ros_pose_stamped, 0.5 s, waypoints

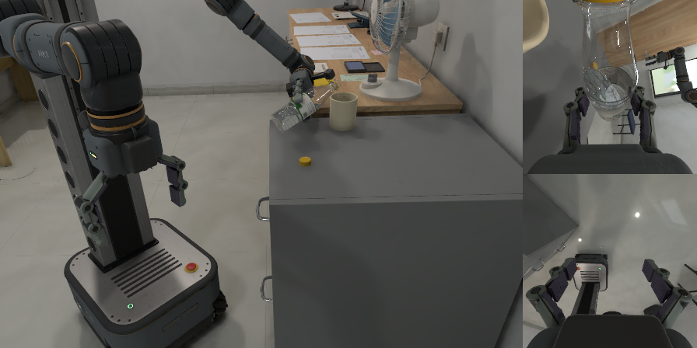R 641 -216 193, 0 0 -100, 0 -100 0, 106. L 380 416 92, 65 -73 -20, -14 -38 92, 57. Camera 1086 -399 536, -63 58 -52, 69 72 -4
right_pose: {position: {x: 0.6406, y: -0.2157, z: 0.1933}, orientation: {x: 1.000, y: 0.000, z: -0.001, w: 0.001}}
right_gripper: {position: 0.1059}
left_pose: {position: {x: 0.3804, y: 0.4155, z: 0.0921}, orientation: {x: 0.761, y: 0.141, z: 0.329, w: 0.540}}
left_gripper: {position: 0.0571}

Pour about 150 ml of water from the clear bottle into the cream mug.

right_pose: {position: {x: 0.6407, y: -0.2157, z: 0.1933}, orientation: {x: 1.000, y: 0.000, z: 0.000, w: 0.001}}
right_gripper: {position: 0.1060}
left_pose: {position: {x: 0.3797, y: 0.4130, z: 0.1033}, orientation: {x: 0.796, y: 0.091, z: 0.370, w: 0.470}}
left_gripper: {position: 0.0478}
